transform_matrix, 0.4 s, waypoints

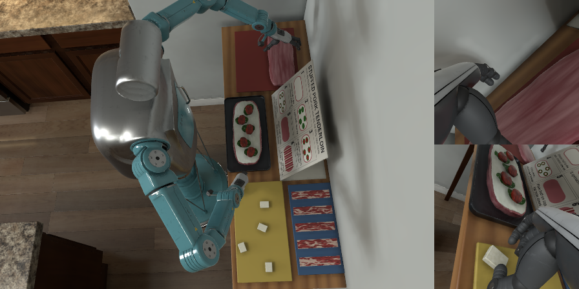R 293 -219 890, 0 0 -100, 58 82 0, 23, tips 16 20 106, 17 73 107, 6 43 74. L 578 408 931, 0 0 -100, -99 10 0, 96, tips 15 32 111, 21 -125 112, 4 -125 113. Base. Camera 288 -636 2367, -4 39 -92, 99 -11 -9
right matrix: -0.817 0.577 0.001 0.293 0.577 0.817 -0.001 -0.219 -0.001 0.000 -1.000 0.890; gripper: 0.023; thumb: 0.016 0.020 0.106; index: 0.017 0.073 0.107; middle: 0.006 0.043 0.074
left matrix: -0.100 -0.995 -0.003 0.578 -0.995 0.100 -0.001 0.408 0.001 0.003 -1.000 0.931; gripper: 0.096; thumb: 0.015 0.032 0.111; index: 0.021 -0.125 0.112; middle: 0.004 -0.125 0.113
base: 0.000 0.000 0.000

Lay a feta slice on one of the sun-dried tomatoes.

right matrix: -0.812 0.584 0.001 0.293 0.584 0.812 -0.001 -0.219 -0.001 0.000 -1.000 0.865; gripper: 0.020; thumb: 0.016 0.022 0.106; index: 0.017 0.069 0.107
left matrix: -0.100 -0.995 -0.002 0.578 -0.995 0.100 -0.001 0.408 0.001 0.002 -1.000 0.931; thumb: 0.014 0.032 0.110
